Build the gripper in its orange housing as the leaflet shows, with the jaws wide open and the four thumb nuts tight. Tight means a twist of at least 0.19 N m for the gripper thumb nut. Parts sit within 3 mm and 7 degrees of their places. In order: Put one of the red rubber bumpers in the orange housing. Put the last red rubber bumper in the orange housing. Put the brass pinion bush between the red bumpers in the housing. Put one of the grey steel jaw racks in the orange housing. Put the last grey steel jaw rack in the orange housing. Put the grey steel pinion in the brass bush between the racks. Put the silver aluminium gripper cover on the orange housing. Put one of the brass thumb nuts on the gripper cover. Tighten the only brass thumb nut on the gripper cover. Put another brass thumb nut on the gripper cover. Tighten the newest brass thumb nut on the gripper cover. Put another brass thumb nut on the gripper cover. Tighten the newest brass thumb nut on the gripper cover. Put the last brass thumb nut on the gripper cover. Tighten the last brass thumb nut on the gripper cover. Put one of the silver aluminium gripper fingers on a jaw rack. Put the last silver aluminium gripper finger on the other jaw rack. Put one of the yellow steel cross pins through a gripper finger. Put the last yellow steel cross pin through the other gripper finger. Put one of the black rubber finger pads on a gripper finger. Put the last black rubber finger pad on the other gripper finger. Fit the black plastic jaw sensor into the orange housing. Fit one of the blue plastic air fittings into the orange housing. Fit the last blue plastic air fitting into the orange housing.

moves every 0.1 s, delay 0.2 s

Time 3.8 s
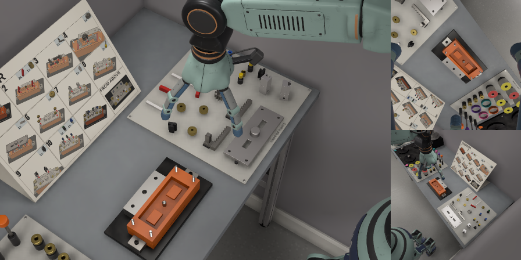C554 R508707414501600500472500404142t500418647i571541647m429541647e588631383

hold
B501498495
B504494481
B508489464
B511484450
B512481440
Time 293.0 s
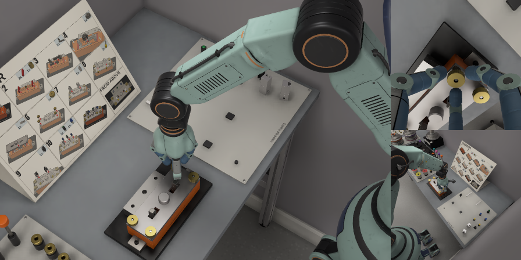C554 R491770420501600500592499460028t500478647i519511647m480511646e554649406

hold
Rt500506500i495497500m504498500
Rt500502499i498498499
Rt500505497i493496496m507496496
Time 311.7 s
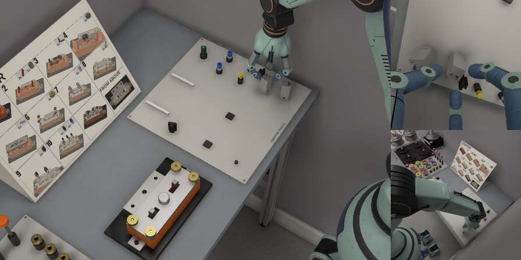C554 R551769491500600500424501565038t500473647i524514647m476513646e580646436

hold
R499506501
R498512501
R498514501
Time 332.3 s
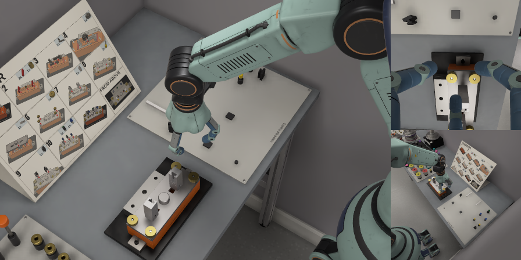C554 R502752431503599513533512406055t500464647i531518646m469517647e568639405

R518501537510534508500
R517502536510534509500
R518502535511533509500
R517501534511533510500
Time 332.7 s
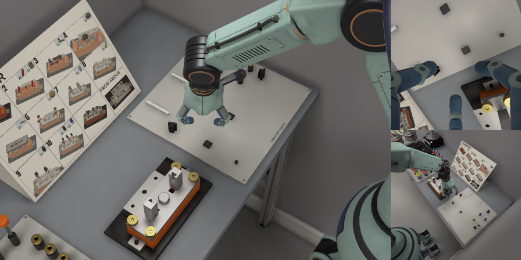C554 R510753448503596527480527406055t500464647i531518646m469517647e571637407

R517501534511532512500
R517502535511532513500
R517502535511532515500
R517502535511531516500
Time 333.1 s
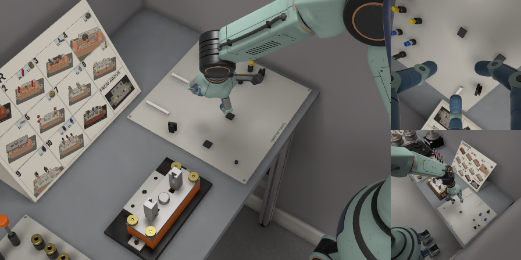C554 R517753463504592540434532432055t500464647i531518646m469517647e573637410

R518502536511531517500
R518503536511530517500
R517505536511529518500
R516509533511529520500
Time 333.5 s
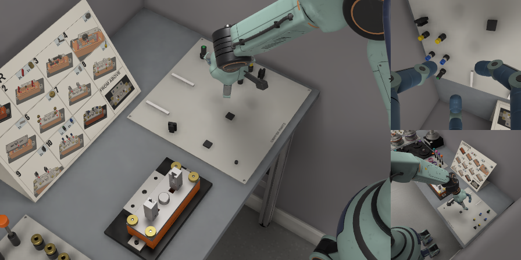C554 R525754479504585552405520475055t500464647i531518646m469517647e574638414

R516516530511528521500
R514524527511527521500
R510532522511524520500
R506537515509520518500
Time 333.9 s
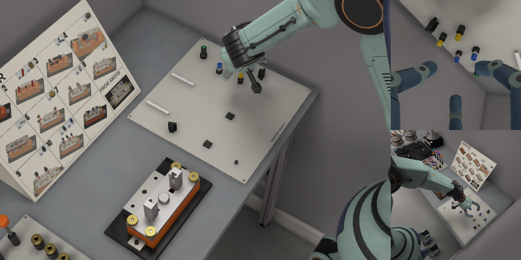C554 R532759494505578563402491518055t500464647i531518646m469517647e570643422

R503533507506514513500
R501524502504507507500
R500513499502502503500
hold
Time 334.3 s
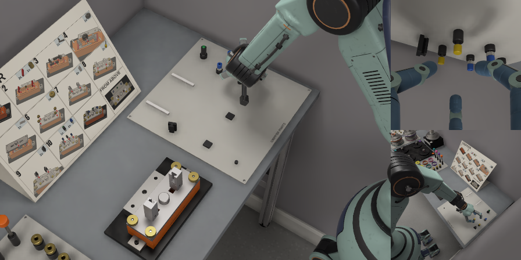C554 R535773499505572570415467540055t500464647i531518646m469517647e562652429

hold
hold
R501504500
R501508500
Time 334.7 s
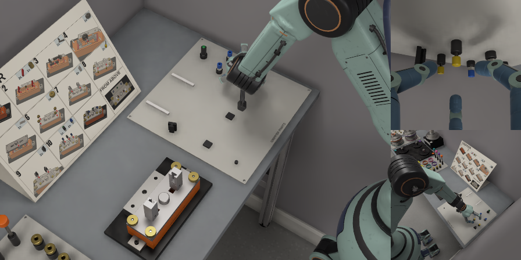C554 R535775499505571570416465541055t500464647i531518646m469517647e561653429

R500509500
R500508500
R500505500
hold
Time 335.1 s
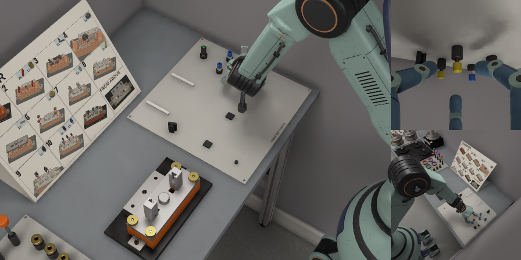C554 R535778499505571570415465541055t500464647i531518646m469517647e560655431

hold
Rt500507501i496498501
Rt500504502i497498501
Rt500504502i497498501
Rt500504501i497498501
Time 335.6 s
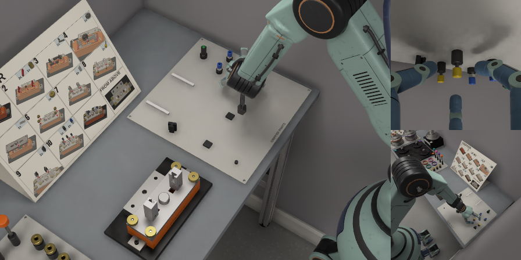C554 R535779499505571570415465541052t500468647i530517647m469517647e560655431

Rt500505501i497498501
Rt500506500i497498501
Rt500507500i497498501
Rt500508499i497498501
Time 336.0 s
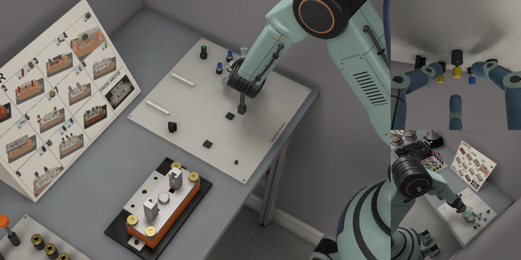C554 R535779499505571570415465541046t500473649i526515648m469517647e560655431

Rt500508499i496498501
Rt500509498i495497500
Rt500507498i494497499
Ri494496499
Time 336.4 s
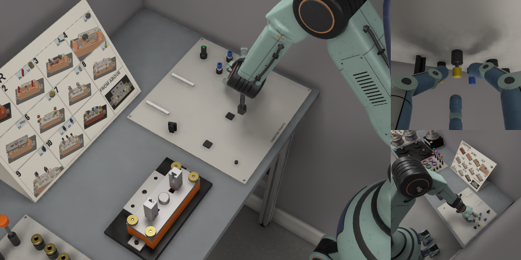C554 R535779499505571570415465541037t500483648i523513650m469517647e560655431

Ri494497498
Ri494497498
Ri494497498
Ri495497498
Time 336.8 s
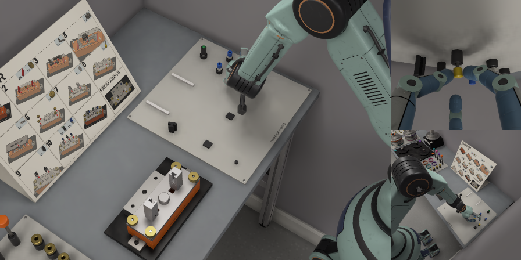C554 R535779499505571570415465541028t500488647i516509648m469517647e560655431

Rt500502500i495496499
hold
Rt500504499
R500499500
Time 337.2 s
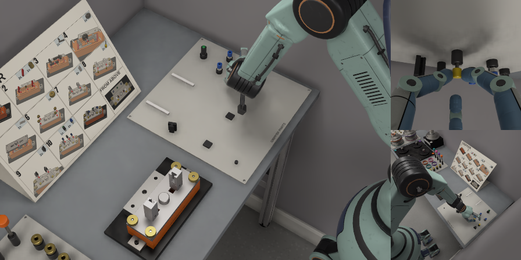C554 R535779499505571570415465541026t500487647i513508648m469517647e560655431

R500494500t500505498i497497498
R500487500
R500483500499500499500
R500482498499498498500
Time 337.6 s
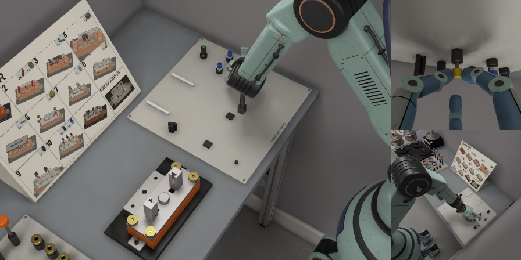C554 R535777499505571570415465541026t500489647i513509648m469517647e561653430

R498478492499492494500
R494475483498485489500
R490478470497478484500
R487483461496473481500
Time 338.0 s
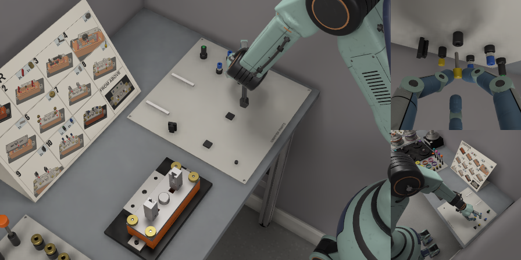C554 R535769498504572570412470536026t500489647i513509648m469517647e565649426

R485488457497470480500
R485493456498469480500
R486496457499469481500
R486496459499469481500
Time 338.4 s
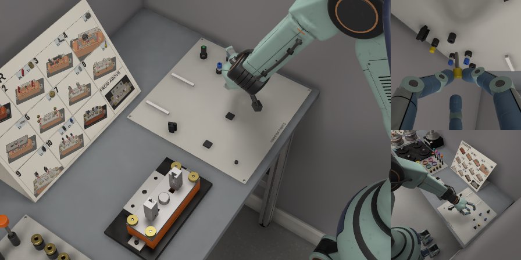C554 R528761480495575566400499494026t500489647i513509648m469517647e570640414

R486497461500469481500
R487498462501468482500
R487497462502468483500
R488497463503468483500
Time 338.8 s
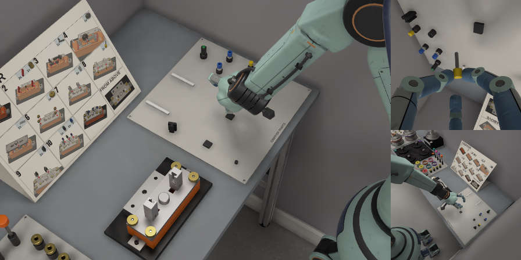C554 R522760462487577562418526450026t500489647i513509648m469517647e573636406

R488497464504468483500
R488497464505467483500
R488497465506468484500
R488497464507467485500
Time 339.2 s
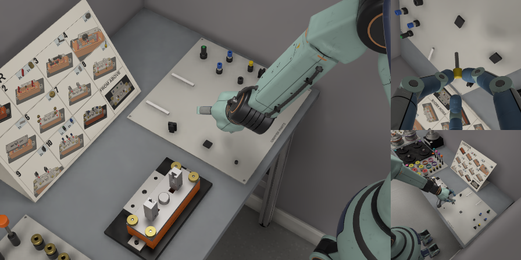C554 R517758446478579558459546421026t500489647i513509648m469517647e575634401

R488497465507468486500
R488497465508468486500
R488497464509467486500
R488497463510467486500
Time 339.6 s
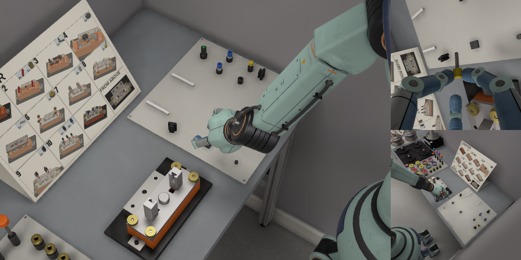C554 R511757430468579553512558420026t500489647i513509648m469517647e577633396

R488497463511467487500
R487497462512468488500
R487498462513469489500
R487498461513468489500
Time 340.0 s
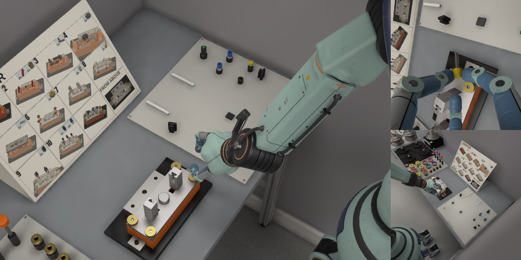C554 R506755414459578547558562448026t500489647i513509648m469517647e577633392

R486500460514468489500
R486503460515469490500
R486511460516469491500
R486519462516469491500
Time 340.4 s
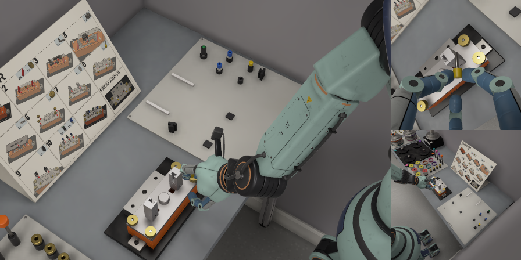C554 R500755396451576542583556495026t500489647i513509648m469517647e573634386

R486530470515473492500
R488536480513479495500
R490531491508486497500
R492521498504492499500
